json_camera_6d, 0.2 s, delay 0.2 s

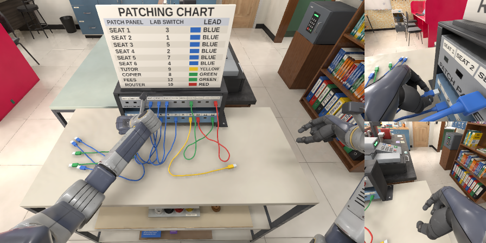R 374 42 548, -45 38 81, 52 -62 58, 15, tips 15 25 124, 15 68 126, 6 43 74, -10 40 66, -22 39 60. L -241 7 809, -6 11 99, 100 2 6, 2, tips 17 -35 124, 16 -58 126, 7 -46 62, -11 -44 55, -22 -42 50. Base. Head 0 47. Camera 1493, 0 -68 -73
{"right": {"position": [0.374, 0.042, 0.548], "rotation": [-0.720, -0.689, -0.085, 0.524, -0.620, 0.583], "gripper": 0.015, "thumb": [0.015, 0.025, 0.124], "index": [0.015, 0.068, 0.126], "middle": [0.006, 0.043, 0.074], "ring": [-0.010, 0.040, 0.066], "little": [-0.022, 0.039, 0.060]}, "left": {"position": [-0.241, 0.007, 0.809], "rotation": [0.015, -0.993, 0.113, 0.998, 0.022, 0.057], "gripper": 0.002, "thumb": [0.017, -0.035, 0.124], "index": [0.016, -0.058, 0.126], "middle": [0.007, -0.046, 0.062], "ring": [-0.011, -0.044, 0.055], "little": [-0.022, -0.042, 0.050]}, "base": [0.000, 0.000, 0.000], "head": [-0.001, 0.820]}

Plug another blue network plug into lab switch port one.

{"right": {"position": [0.374, 0.042, 0.548], "rotation": [-0.720, -0.689, -0.085, 0.524, -0.620, 0.584], "gripper": 0.016, "thumb": [0.015, 0.025, 0.124], "index": [0.015, 0.068, 0.125], "middle": [0.006, 0.043, 0.074], "ring": [-0.010, 0.040, 0.066], "little": [-0.021, 0.039, 0.060]}, "left": {"position": [-0.241, 0.003, 0.812], "rotation": [0.015, -0.993, 0.113, 0.998, 0.022, 0.057], "gripper": 0.000, "thumb": [0.018, -0.050, 0.119], "index": [0.018, -0.043, 0.120], "middle": [0.007, -0.046, 0.062], "ring": [-0.010, -0.044, 0.055], "little": [-0.021, -0.041, 0.051]}, "base": [0.000, 0.000, 0.000], "head": [-0.004, 0.819]}
